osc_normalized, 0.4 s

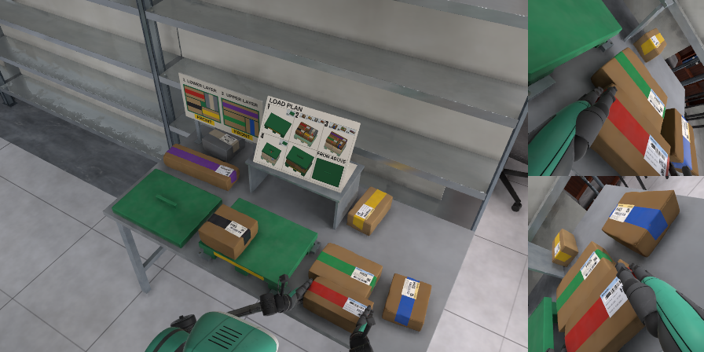R 631 -154 100, 40 87 -28, 72 -48 -50, 34, tips 56 104 74, 27 148 91, 4 158 96, -18 149 92, -40 126 81. L 625 -53 96, 38 -88 -28, -73 -47 50, 34, tips 56 -104 74, 27 -148 91, 4 -158 96, -18 -149 92, -40 -126 81. Base. Camera -251 -410 1643, 60 40 -70, 53 -85 -3

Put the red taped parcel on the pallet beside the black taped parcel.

[-0.001, 0.005, 0.000, 0.000, 0.000, 0.000, 0.60, 0.000, 0.000, 0.000, 0.000, 0.000, 0.000, 0.006, -0.012, 0.015, -0.001, -0.008, 0.016, 0.000, 0.000, 0.000, 0.002, -0.005, 0.000, 0.000, 0.000, 0.000, 0.60, 0.000, 0.000, 0.000, 0.000, 0.009, 0.007, 0.005, 0.002, 0.001, 0.000, 0.000, 0.000, 0.000, 0.000, 0.000, 0.000, 0.000, 0.000]
